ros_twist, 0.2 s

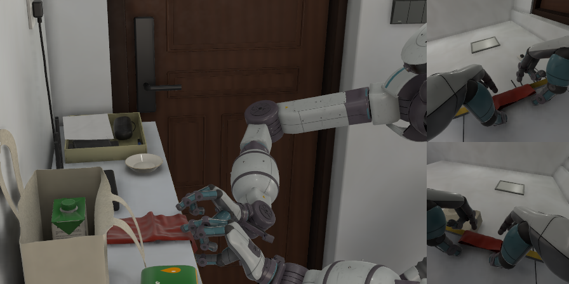R 857 118 948, 89 42 -15, 17 0 99, 38, tips 21 18 153, 21 99 155, 9 54 93. L 858 215 940, 93 -34 -16, -17 0 -98, 39, tips 21 -17 154, 21 -98 155, 9 -54 93. Camera 1044 1404 1679, -18 -91 -37, -98 19 1

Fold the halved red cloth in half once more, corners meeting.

right_twist: {linear: {x: 0.030, y: 0.000, z: 0.006}, angular: {x: 0.00, y: 0.00, z: 0.00}}
right_gripper: {position: 0.039}
right_thumb: {thumb_x: 0.000, thumb_y: 0.000, thumb_z: 0.000}
right_index: {index_x: 0.000, index_y: 0.000, index_z: 0.000}
right_middle: {middle_x: 0.000, middle_y: 0.000, middle_z: 0.000}
left_twist: {linear: {x: 0.035, y: -0.004, z: 0.001}, angular: {x: 0.00, y: 0.00, z: 0.00}}
left_gripper: {position: 0.039}
left_thumb: {thumb_x: 0.000, thumb_y: 0.000, thumb_z: 0.000}
left_index: {index_x: 0.000, index_y: 0.000, index_z: 0.000}
left_middle: {middle_x: 0.000, middle_y: 0.000, middle_z: 0.000}
